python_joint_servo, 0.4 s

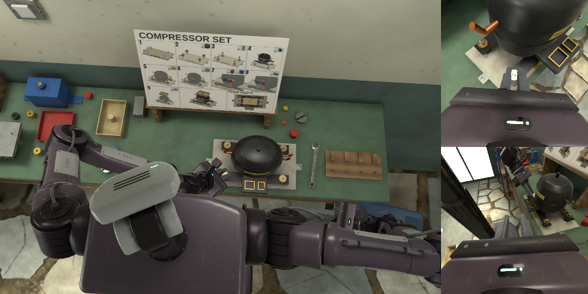R joints 22 110 -97 107 6 67 -157, 175 -368 190, 19 90 -40, 98 -21 0, 24. L joints 55 22 -118 106 1 -49 -103, 328 -103 56, 42 -50 -76, -76 -64 0, 12. Torso joints 882. Base. Camera -10 -103 1339, 32 2 -95, 5 -100 0
right.servo_j([0.376, 1.921, -1.700, 1.865, 0.108, 1.167, -2.746])
right.gripper.move(0.024)
left.servo_j([0.967, 0.381, -2.061, 1.853, 0.018, -0.848, -1.797])
left.gripper.move(0.012)
torso.move(0.882)
base.move(0.000, 0.000, 0.000)

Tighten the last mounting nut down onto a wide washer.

right.servo_j([0.376, 1.920, -1.700, 1.864, 0.108, 1.168, -2.746])
left.servo_j([1.074, 0.416, -2.086, 1.833, -0.103, -0.554, -1.892])
left.gripper.move(0.000)
